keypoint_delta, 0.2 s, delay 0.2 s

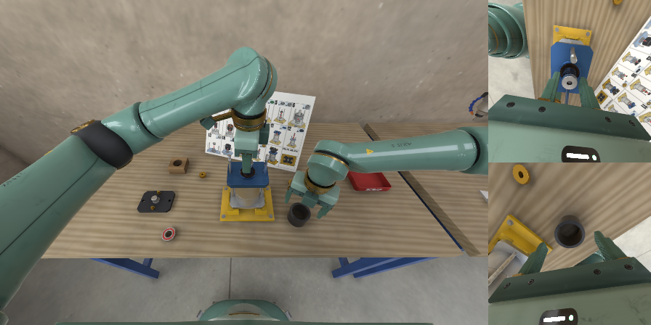R 181 461 233, 0 100 0, 87 0 -50, 90. L 9 319 288, 0 100 -1, 11 1 99, 37. Base. Head 0 48. Camera 546, 0 74 67, 100 0 0

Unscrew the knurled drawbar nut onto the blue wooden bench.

R500500500 L500500500501500466500501536 B500500500
